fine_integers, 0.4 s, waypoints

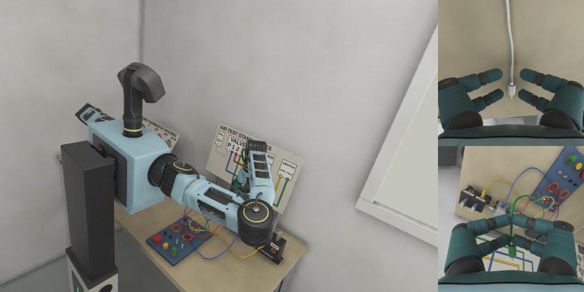R 355 -316 303, 10 6 -99, -53 85 0, 0, tips 19 -7 110, 19 9 110, -19 9 110, -19 -8 110. L 242 287 28, 0 0 -100, -14 -99 0, 22, tips 19 19 109, 19 -19 109, -19 -19 109, -19 19 109. Base. Camera -380 -732 856, 72 57 -39, 66 -73 15
35462,-31565,30312,-8374,29105,512,0,1857,-674,10977,1857,866,11007,-1857,853,10991,-1857,-817,11013,24235,28740,2770,31318,-2245,-12,2226,1857,1943,10927,1857,-1904,10913,-1857,-1930,10900,-1857,1913,10879,0,0,0

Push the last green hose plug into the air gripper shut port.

35456,-31567,30320,-8375,29103,513,0,1857,-376,10794,1857,283,10617,-1857,349,10684,-1857,-397,10705,24225,28730,2775,31307,-2244,-9,2283,1857,1993,10936,1857,-1930,10899,-1857,-1929,10887,-1857,1993,10899,-13,13,0
